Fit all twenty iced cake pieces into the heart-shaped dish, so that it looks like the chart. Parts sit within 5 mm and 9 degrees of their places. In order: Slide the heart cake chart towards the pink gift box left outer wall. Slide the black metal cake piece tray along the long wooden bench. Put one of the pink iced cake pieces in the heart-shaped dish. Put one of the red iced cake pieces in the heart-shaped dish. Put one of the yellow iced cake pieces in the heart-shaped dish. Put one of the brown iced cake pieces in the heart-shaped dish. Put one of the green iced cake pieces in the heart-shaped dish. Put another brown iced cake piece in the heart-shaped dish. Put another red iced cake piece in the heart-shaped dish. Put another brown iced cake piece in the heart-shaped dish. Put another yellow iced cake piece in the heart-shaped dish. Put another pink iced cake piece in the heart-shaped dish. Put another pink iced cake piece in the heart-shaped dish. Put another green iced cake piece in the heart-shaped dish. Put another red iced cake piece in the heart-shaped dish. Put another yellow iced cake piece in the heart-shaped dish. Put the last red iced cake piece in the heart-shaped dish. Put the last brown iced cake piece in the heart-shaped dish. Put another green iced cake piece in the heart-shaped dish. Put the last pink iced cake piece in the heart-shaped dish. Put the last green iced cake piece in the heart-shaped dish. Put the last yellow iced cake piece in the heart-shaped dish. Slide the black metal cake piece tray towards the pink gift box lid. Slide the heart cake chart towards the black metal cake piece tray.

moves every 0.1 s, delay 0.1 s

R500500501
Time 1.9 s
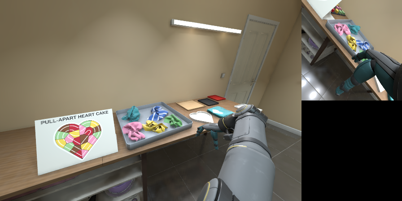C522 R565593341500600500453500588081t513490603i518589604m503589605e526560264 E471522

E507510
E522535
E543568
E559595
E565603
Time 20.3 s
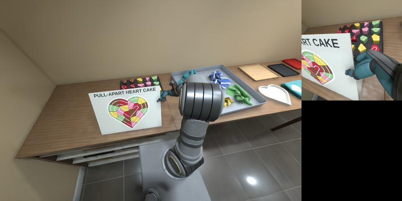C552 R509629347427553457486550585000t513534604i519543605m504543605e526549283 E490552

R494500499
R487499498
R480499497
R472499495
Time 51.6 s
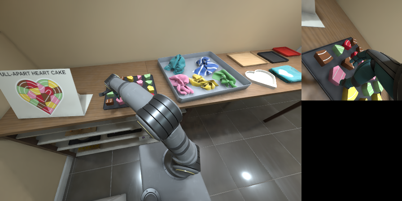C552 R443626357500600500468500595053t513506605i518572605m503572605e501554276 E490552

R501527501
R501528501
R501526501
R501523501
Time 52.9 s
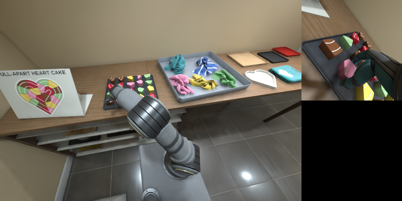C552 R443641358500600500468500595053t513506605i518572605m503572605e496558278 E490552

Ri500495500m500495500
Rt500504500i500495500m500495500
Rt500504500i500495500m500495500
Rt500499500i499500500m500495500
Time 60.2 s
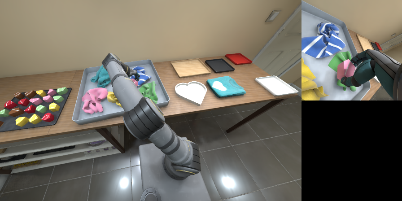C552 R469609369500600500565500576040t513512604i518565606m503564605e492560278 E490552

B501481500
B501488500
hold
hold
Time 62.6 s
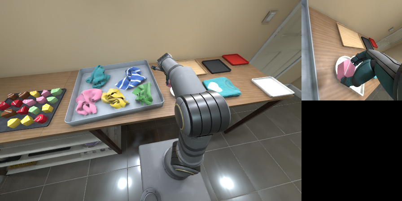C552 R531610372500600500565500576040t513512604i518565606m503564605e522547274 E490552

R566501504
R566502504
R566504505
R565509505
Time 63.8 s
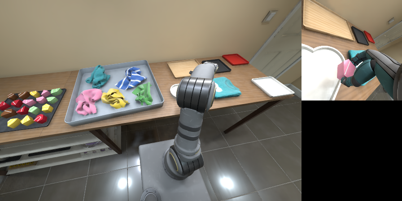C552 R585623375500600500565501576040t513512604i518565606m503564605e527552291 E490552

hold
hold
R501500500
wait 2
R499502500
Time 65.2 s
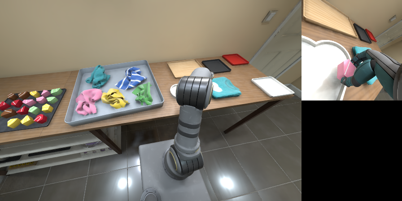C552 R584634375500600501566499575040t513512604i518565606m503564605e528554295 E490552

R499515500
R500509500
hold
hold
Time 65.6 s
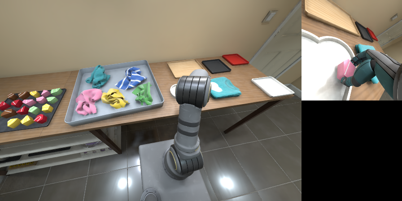C552 R584638374500600501566499575040t513512604i518565606m503564605e528555297 E490552

Rt499505500
hold
R500500500
hold
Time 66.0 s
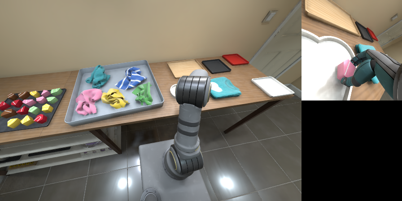C552 R584639375500600501566499575040t512511604i518564606m503564605e528555297 E490552

hold
R501500500
R501501500
hold
R501502500t501506499
hold
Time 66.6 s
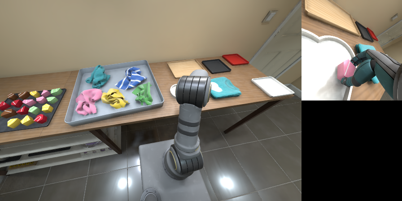C552 R584639374500600502566499575040t512511605i518564606m503564605e528555297 E490552

R501502500
R500502500
R500503500
R500503500500500499500
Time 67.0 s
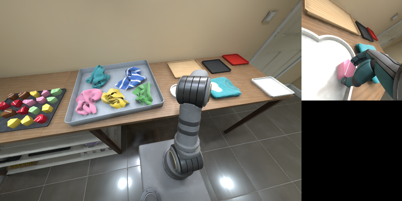C552 R584640374500600501566499575040t512512604i518564606m503564605e528555297 E490552

hold
R500502500
R501502500
R501502500
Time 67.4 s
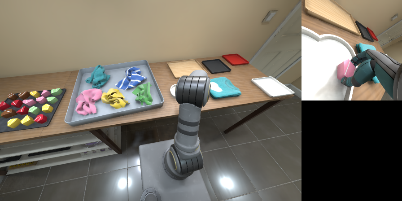C552 R584640374501600502566498575040t512512604i518564606m503564605e528556298 E490552

R501502500
R500500500
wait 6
R501500500499500500500
hold
hold
R502500500499501500500
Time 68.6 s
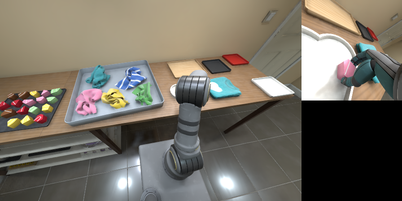C552 R584641374501600501566499575040t512512604i518564606m503564605e528556298 E490552

hold
hold
hold
hold
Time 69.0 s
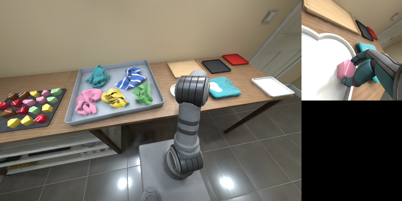C552 R585641374501600500566499575040t512512604i518564606m503564605e528556298 E490552

R502500500
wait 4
Rt501503500i500498500m500499500
Rt500501500i500499500m500499500
Rt500499500i500501500m500501500
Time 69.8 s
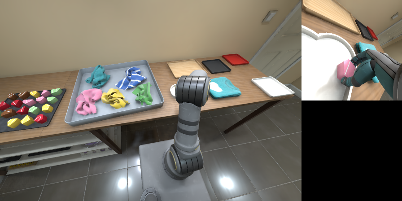C552 R585641374501600500566499575040t513511604i518564606m503564605e528556298 E490552

Rt500498500i500502500m500502500
Rt500498500i500503500m500503500
Rt500497500i500503500m500503500
Rt500497500i500504500m500505500
Rt500499500
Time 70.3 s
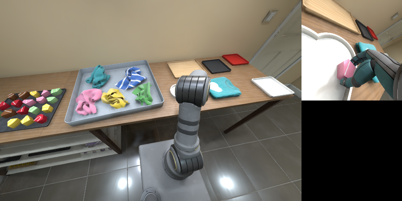C552 R585641374501600500566499575047t512508604i518568606m503567605e528556298 E490552

hold
Rt500501500
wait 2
R500496501
R500490500
R500479500
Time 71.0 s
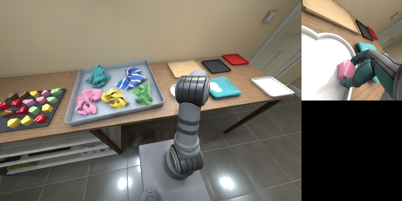C552 R585640374501600500566499575050t513508604i518570606m503570605e528556298 E490552

R500469500
R500462500
R500460501
R500466501
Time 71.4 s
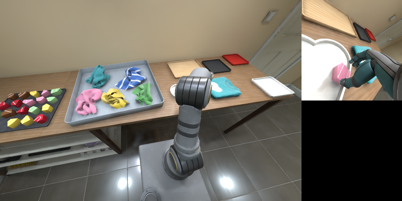C552 R585631374501600500566499575049t513508604i518570606m503570605e527554295 E490552

R500475500
R500485500
hold
hold
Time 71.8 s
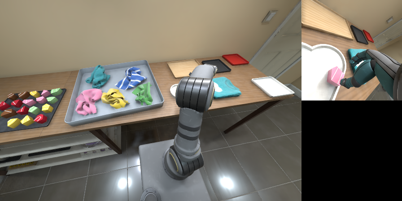C552 R585624374501600500566499575049t513508604i518570606m503570605e527553292 E490552

hold
hold
R496499500500499500500
R489499499500496500500
R476498496500492500500
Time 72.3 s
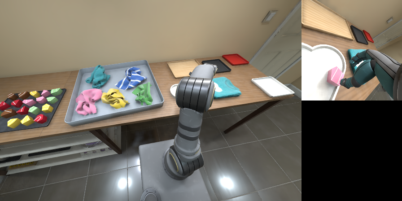C552 R585623374501600500566499575049t513508604i518570606m503570605e527552292 E490552

R464497493500488500500
R451495491499484500500
R442494489499481500500
R437494488499479500500
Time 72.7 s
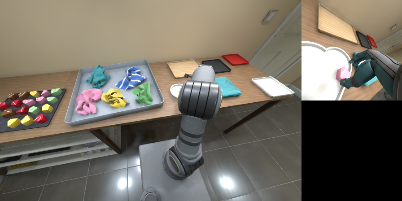C552 R574622372501600500556499583049t513508604i518570606m503570605e526550285 E490552

R435494488499479501500
R434494488499478501500
R434493488499478501500
R434493488500478501500
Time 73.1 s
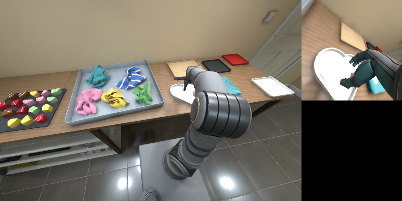C552 R554620369501600500536500593049t513508604i518570606m503570605e531547273 E490552

R434493488500478501500
R434494488500478501500
R434494487499478501500
R434494487499478501500
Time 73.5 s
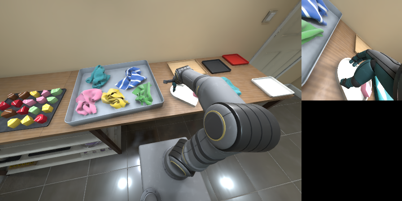C552 R533618365501600500514500599049t513508604i518570606m503570605e537546266 E490552

R433493488499478501500
R433493488500478501500e503500501
R433493489500479501500e500500504
R433493488500478501500
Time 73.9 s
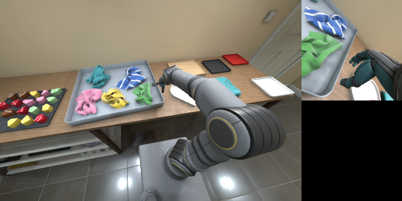C552 R513616362500600500491500600049t513508604i518570606m503570605e538546264 E490552

R434494488500478501500
R434494488499478500500
R434494488499478500500
R434493488500478500500
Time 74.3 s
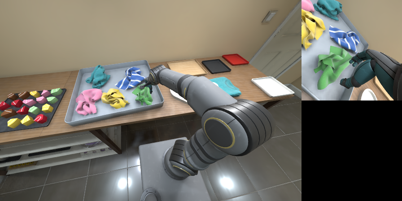C552 R492614358501600500468501595049t513508604i518570606m503570605e536546266 E490552

R435494488500478501500
R435494488500478501500
R434494488500478501500
R433493488500478501500
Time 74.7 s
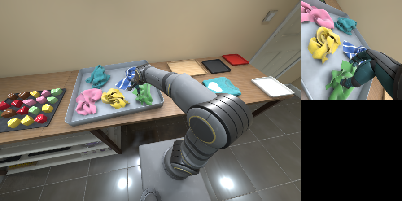C552 R472613355501600499447501585049t513508604i518570606m503570605e529546269 E490552

R433493488500479501500
R434493487500478501500
R434494487500478501500
R434494487500478501500
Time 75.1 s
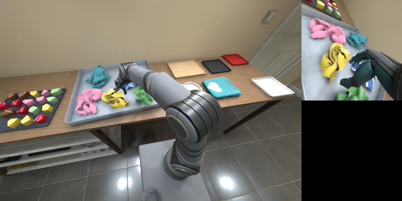C552 R452610351501600500429501571049t512508604i518570606m503570605e518548273 E490552

R435494488500479501500e460515513
R439495489500480501500
R445495490499482501500
R458496493500486501500
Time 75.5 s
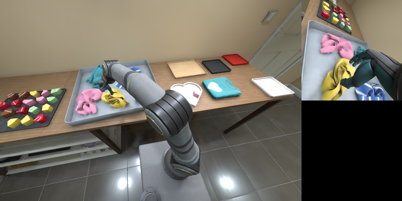C552 R432609348501600500415501553049t512508604i518570606m503570605e507552277 E490552

R471497495500490501500
R484498497500494501500
hold
hold
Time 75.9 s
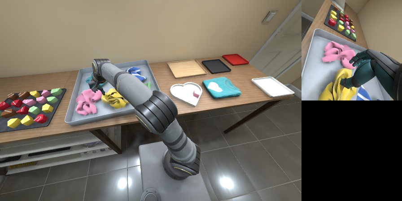C552 R423608346501600499410501543049t512508604i518570606m503570605e500556280 E490552

hold
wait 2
B500504500
B501511500
B502520500
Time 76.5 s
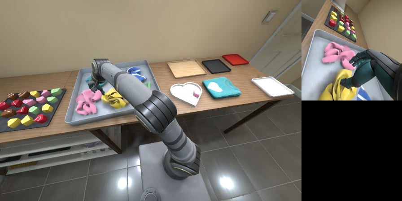C552 R422608346500600499410500543049t512508604i518570606m503570605e499556280 E490552

B503528500
B503536500
B504543500
B505550500
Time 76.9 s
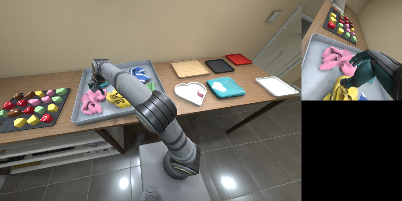C552 R422608346500600499410500543049t512508604i518570606m503570605e499556280 E490552

B505556499
B506562499
B506567500
B507570500
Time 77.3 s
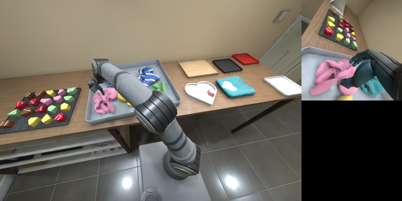C552 R422608346500600499410500543049t512508604i518570606m503570605e499556280 E490552

B507573500
B507575499
B507576499
B507576500
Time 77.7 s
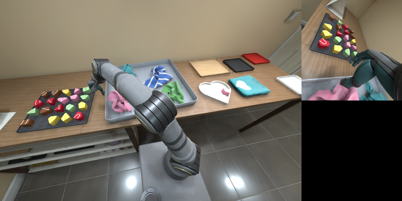C552 R422608346500600499410500543049t512508604i518570606m503570605e500556280 E490552

B507575500
B506573500
B506569500
B506566500
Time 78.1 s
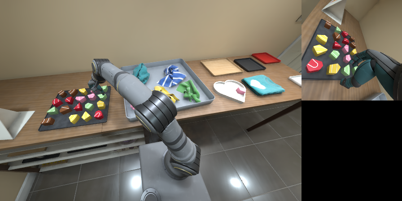C552 R422608346500600499410501543049t512508604i518570606m503570605e500556280 E490552

B506561499
B505556499
B505549500
B504542500
